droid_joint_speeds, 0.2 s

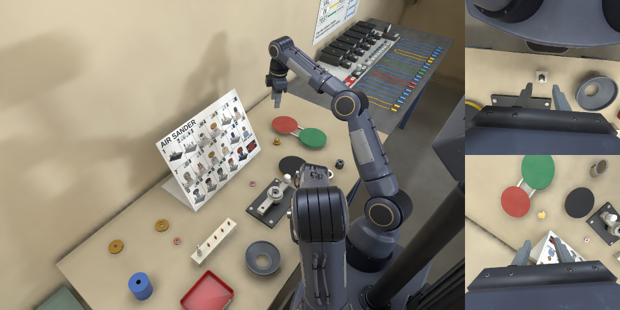R joints 9 45 8 28 -27 104 -57, 597 -377 241, 0 0 -100, -72 70 0, 48. L joints -53 30 3 114 -16 54 66, 266 -54 93, 0 1 -100, 1 100 1, 41. Torso joints 480. Base. Camera 89 508 969, 44 -54 -72, -77 -63 -1

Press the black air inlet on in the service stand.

[0.00, 0.00, 0.00, 0.00, 0.00, 0.00, 0.00, 0.57, 0.02, 0.09, -0.03, 0.08, -0.04, -0.17, 0.02, 0.63, 0.000, 0.000, 0.000, 0.00]
